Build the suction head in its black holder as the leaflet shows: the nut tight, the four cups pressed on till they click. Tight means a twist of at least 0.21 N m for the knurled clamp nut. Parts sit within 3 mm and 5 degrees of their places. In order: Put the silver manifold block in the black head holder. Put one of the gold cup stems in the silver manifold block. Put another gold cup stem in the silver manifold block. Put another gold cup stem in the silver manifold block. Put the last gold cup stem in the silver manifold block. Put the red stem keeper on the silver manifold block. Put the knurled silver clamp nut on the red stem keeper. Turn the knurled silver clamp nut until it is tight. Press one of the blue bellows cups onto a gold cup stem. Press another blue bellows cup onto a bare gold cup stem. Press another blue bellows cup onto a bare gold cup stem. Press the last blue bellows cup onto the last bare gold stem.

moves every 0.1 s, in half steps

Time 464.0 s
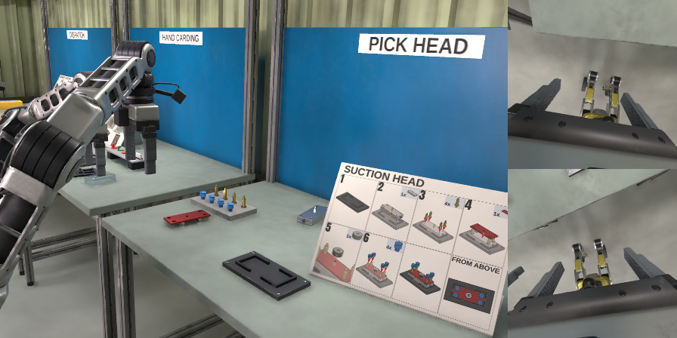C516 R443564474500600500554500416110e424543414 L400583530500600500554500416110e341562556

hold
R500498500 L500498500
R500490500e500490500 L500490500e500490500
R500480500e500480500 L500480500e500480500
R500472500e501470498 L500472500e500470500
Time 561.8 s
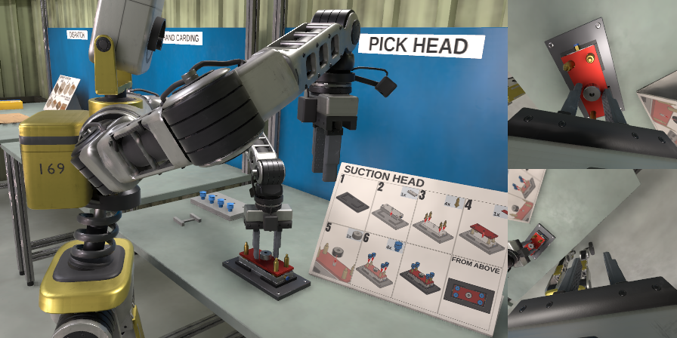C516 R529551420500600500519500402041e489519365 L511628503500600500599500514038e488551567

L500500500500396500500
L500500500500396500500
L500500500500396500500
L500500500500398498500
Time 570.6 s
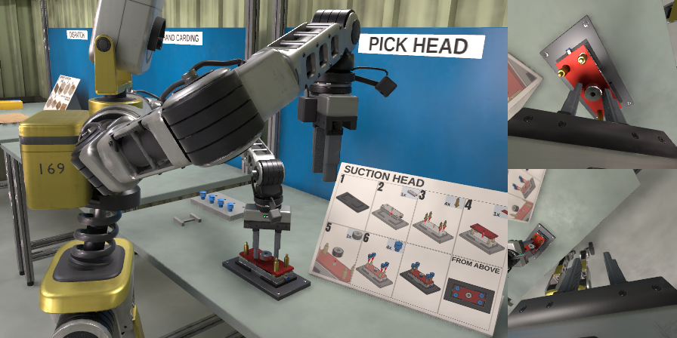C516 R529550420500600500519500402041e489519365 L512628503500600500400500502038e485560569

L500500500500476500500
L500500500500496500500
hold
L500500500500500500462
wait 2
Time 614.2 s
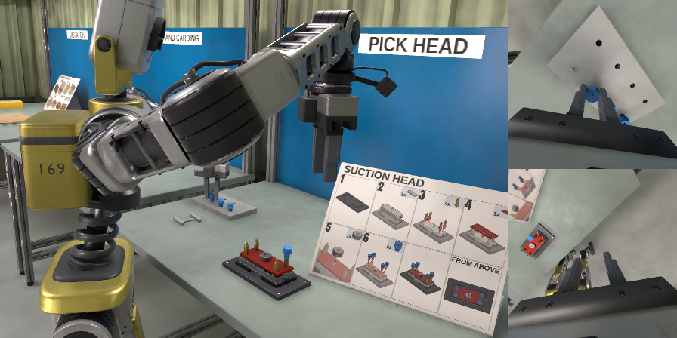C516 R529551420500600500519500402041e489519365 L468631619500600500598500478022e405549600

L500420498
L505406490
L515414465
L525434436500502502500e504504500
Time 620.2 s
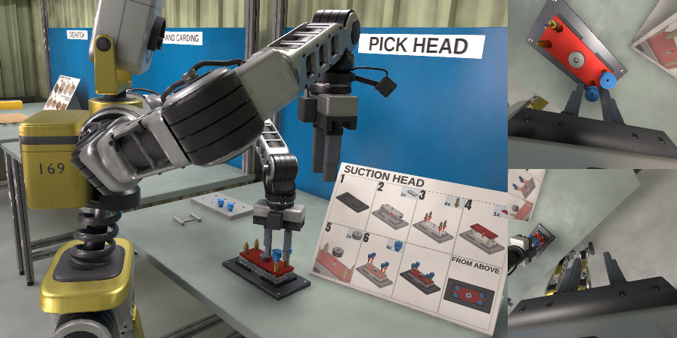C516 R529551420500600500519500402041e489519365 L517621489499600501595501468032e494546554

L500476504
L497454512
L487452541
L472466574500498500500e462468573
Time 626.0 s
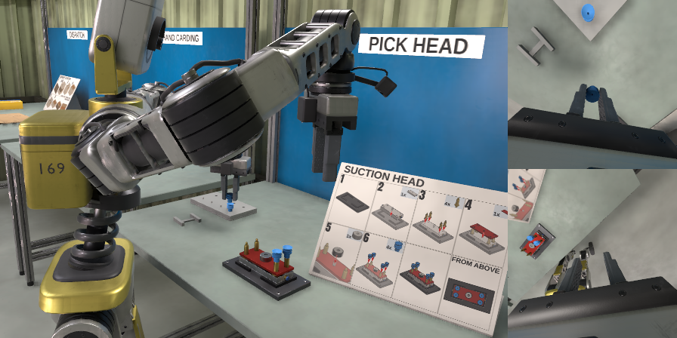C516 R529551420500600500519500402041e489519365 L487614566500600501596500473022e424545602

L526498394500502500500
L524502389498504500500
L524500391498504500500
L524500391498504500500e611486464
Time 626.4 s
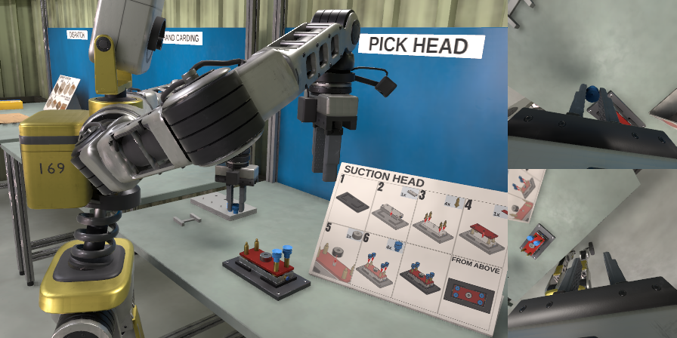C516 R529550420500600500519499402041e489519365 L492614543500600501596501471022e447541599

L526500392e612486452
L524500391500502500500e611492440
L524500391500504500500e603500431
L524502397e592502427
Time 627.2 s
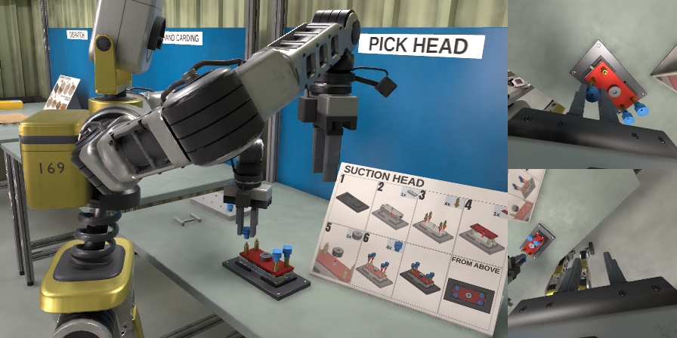C516 R529551420500600500519500402041e489519364 L499617510500600500595500468022e481541576

hold
L500500502
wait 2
L500502500
L500506500
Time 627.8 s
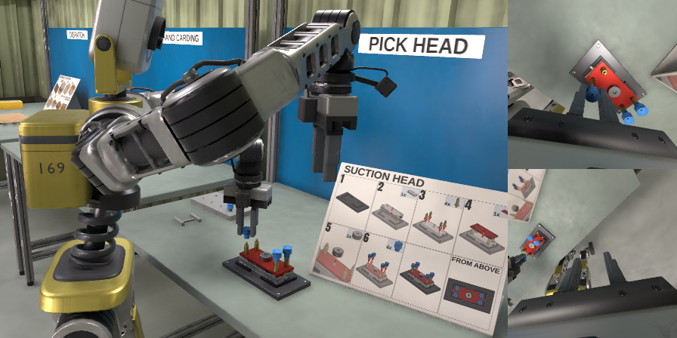C516 R529551420500600500519500402041e489519364 L499617510500600500595500468022e481541577

L502510502
L502510502500500502500
L500508500
L500508500
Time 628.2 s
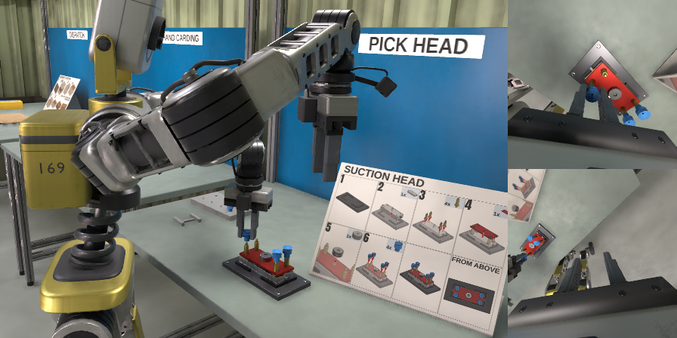C516 R529551420500600500519500402041e489519364 L499619510499600500595501468022e481542576

L500510500
L500510500
L500510500
L500508500
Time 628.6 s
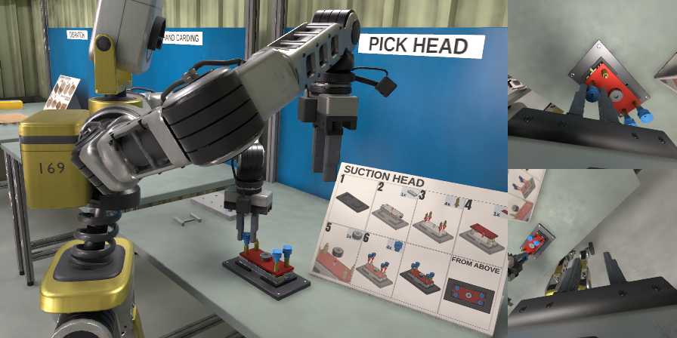C516 R529551420500600500519500402041e489519364 L499621510499600500595501468022e481543576

L500508500
L500510500
hold
L502508500
hold
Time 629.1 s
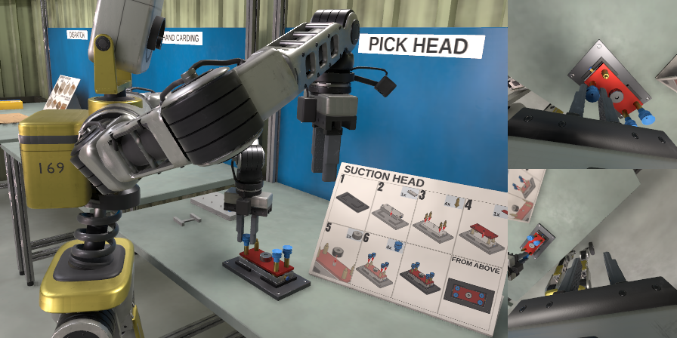C516 R528551420500600500519500402041e489519364 L499622510499600500595501468022e481544576

hold
L500504500
L500500500
L502498500
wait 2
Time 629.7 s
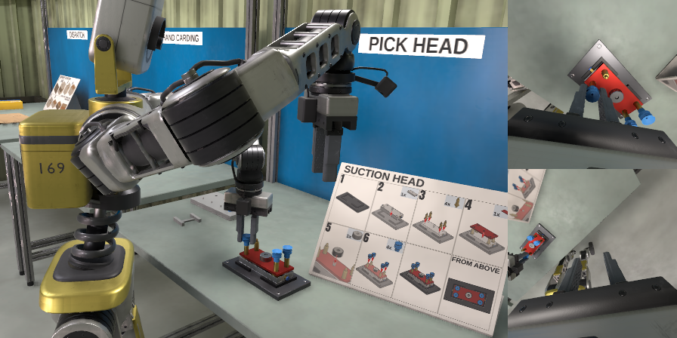C516 R529551420500600500519500402041e489519364 L499622510499600500595501468022e481544576

L502498500500500498515
L500498500500500498510
hold
hold
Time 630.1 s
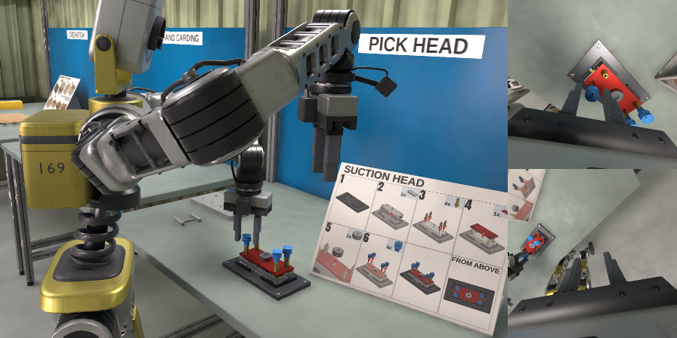C516 R529550420500600500519500402041e489519364 L499621510500600500595500468037e481543576

hold
hold
hold
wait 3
L500476504
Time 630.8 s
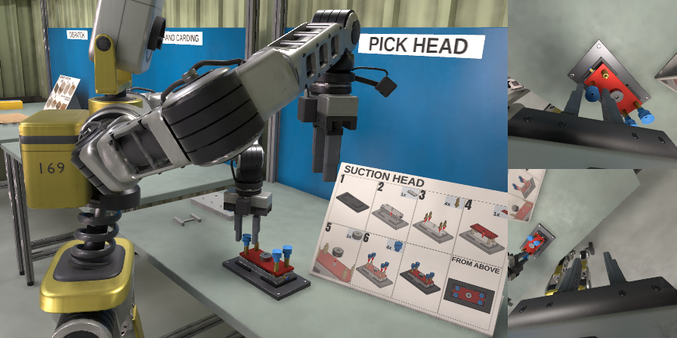C516 R529551420500600500519500402041e489519364 L499621510500600500595500468032e481543576

L499454512
L495450544500502500500
L486464577500504500500
L482480601500506500500
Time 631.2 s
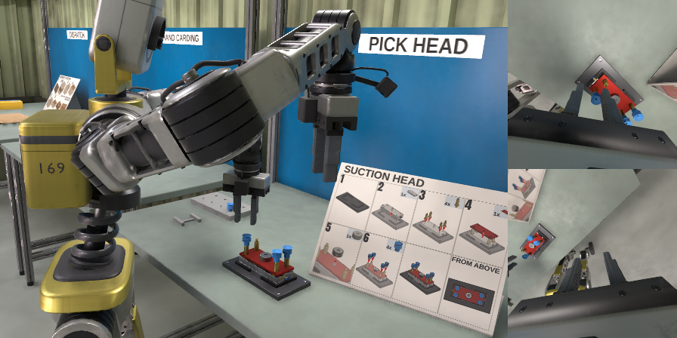C516 R529551420500600500519500402041e489519364 L498612522500600500594500466032e473539584

L482494609500506500506
L484500609500506500500e395502560
L482502609500506502500e396504548
L482500611502504502500
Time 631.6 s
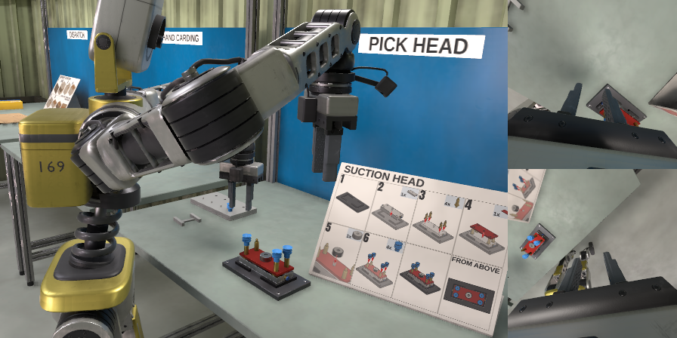C516 R529550420500600500519500402041e489519364 L494612545500600499592500462038e450539598

L482500611502504500500
L484500609502506500500
L484500611500506500500
L484500611500506500500
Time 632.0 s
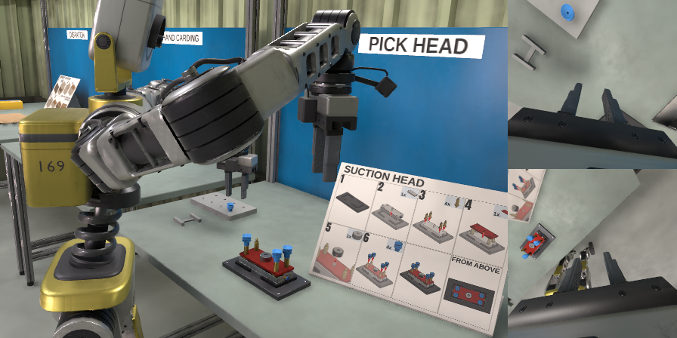C516 R529551420500600500519500402041e489519364 L490611569500600499591500459038e430543602

L482500611502506500500
L482502609502506500500
L484504607502506500500
L485524595500506500500
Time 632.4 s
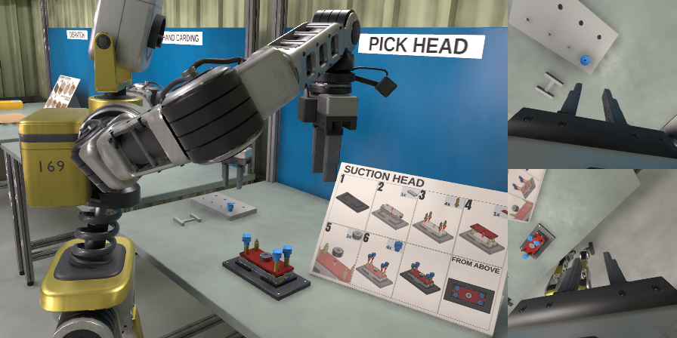C516 R529551420500600500519500402041e489519364 L486612592500600500589500455038e417545602

L486548579
L492558548502502500500
L499550516
L500530500
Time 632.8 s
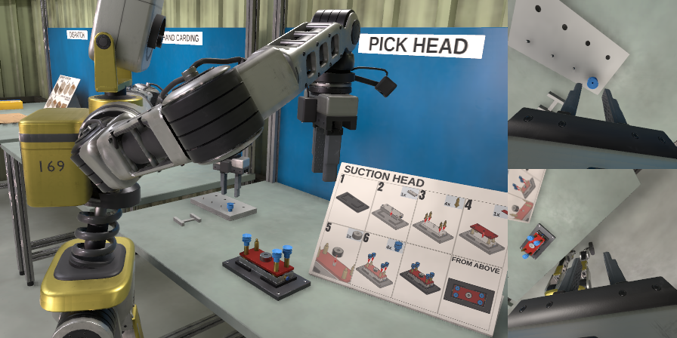C516 R529551420500600500519500402041e489519364 L485623601500600500588500453038e416546602

hold
hold
hold
L502512500
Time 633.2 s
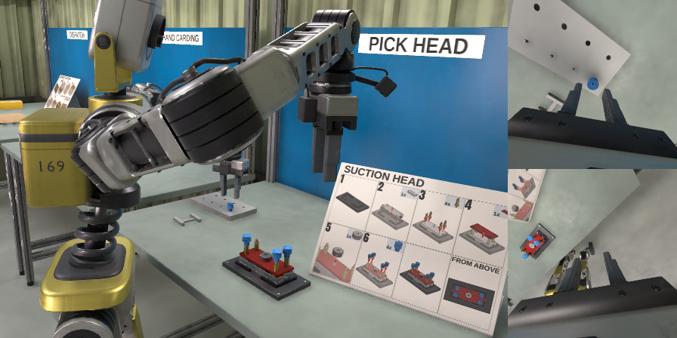C516 R529551420500600500519500402041e489519364 L485624601500600500588500453038e417546602

L502526500
L502536500
L500538500
L500534498
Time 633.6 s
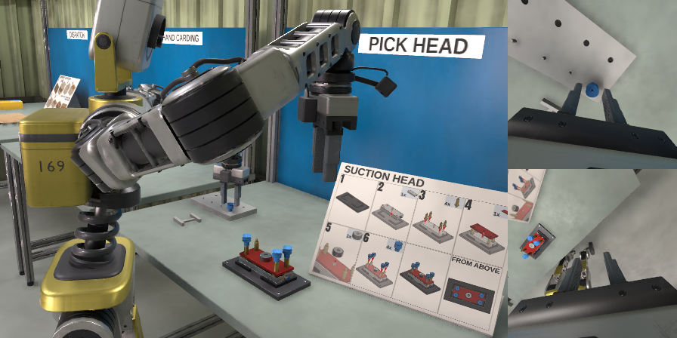C516 R529551420500600500519500402041e489519364 L485631601500600500588500453038e419546602

L500526500
L500514500
L498506500
hold
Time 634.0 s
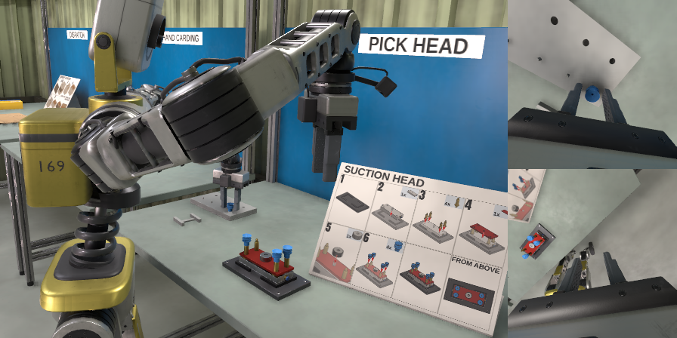C516 R529551420500600500519500402041e489519364 L485634601500600500588500453038e421547602

L500500500
L500500500500500500462
hold
hold
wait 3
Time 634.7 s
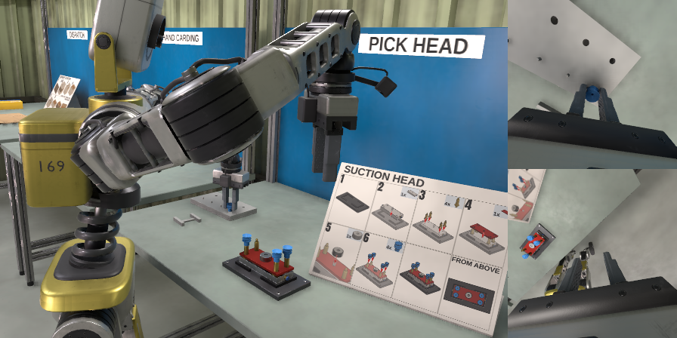C516 R529551420500600500519500402041e489519364 L485634601500600500588500453022e421547602

L500474500
L500446500
L502418498
L503404488
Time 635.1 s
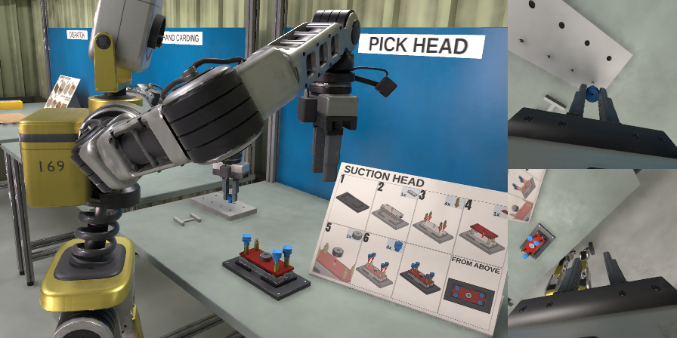C516 R529551420500600500519500402041e489519364 L485624600500600500588500453022e417546602

L511412459500502500500
L517434429
L523466405500504502500
L526488394500504502500
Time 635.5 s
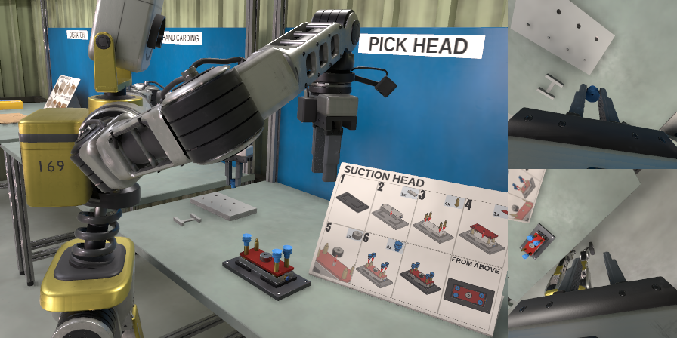C516 R529551420500600500519500402041e489519364 L488610587500600501588500452022e419545602

L528500390498504500500
Re500500500 L528500390498504500500e574486497
L526500390498504500500
L526498390500504500500
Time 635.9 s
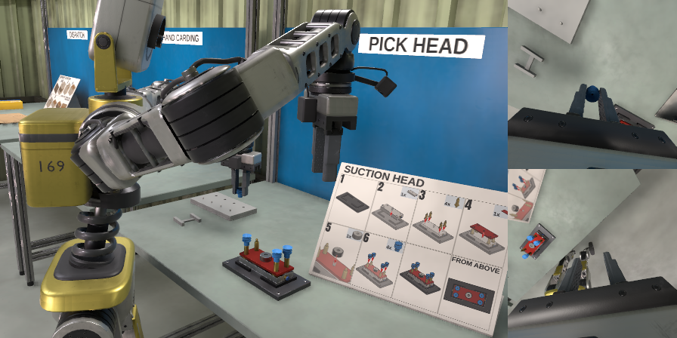C516 R529551420500600500519500402041e489519364 L494609564500600501586500449022e434542602

L524502389500504500500
L526500390498504500500
L528500390498504500500e603490460
L528502390498504500500
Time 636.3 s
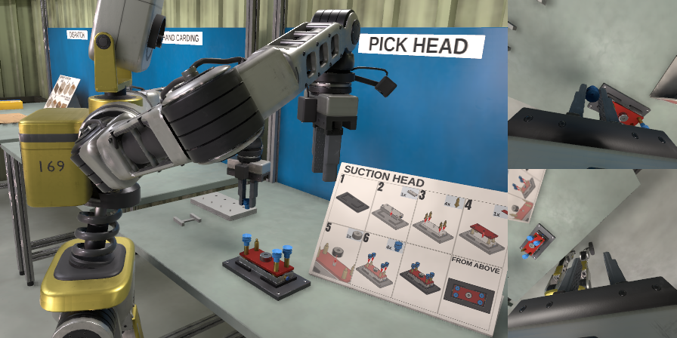C516 R529550420500600500519499402041e489518364 L499609543500600501585501447022e456541595

L526506392500504500500
L523514401500504500500
L517530433
L508540469
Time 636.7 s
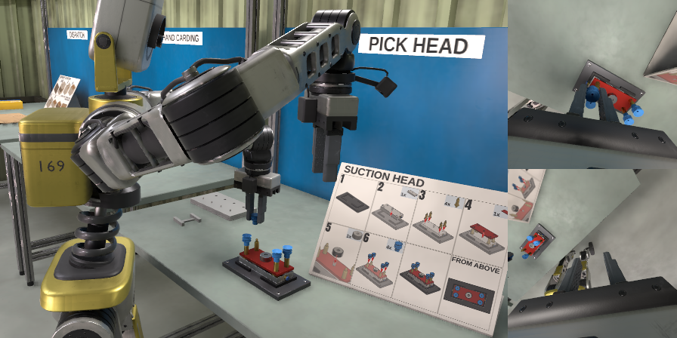C516 R529551420500600500519500402041e489518364 L505613520499600501583501445022e475542583

L503528492
hold
hold
hold
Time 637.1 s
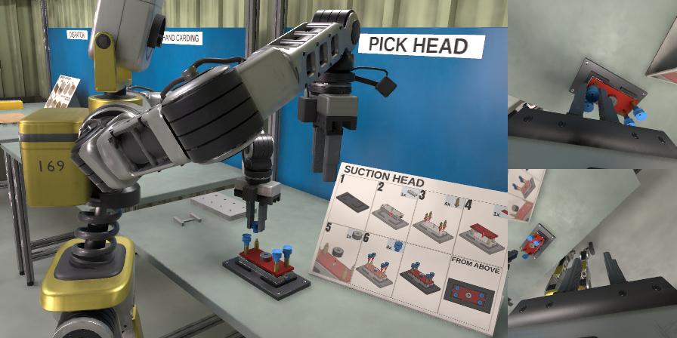C516 R529551420500600500519500402041e489518364 L505617519500600500583501445022e476544582

L503502492
L505506484
L505510482
L503514490
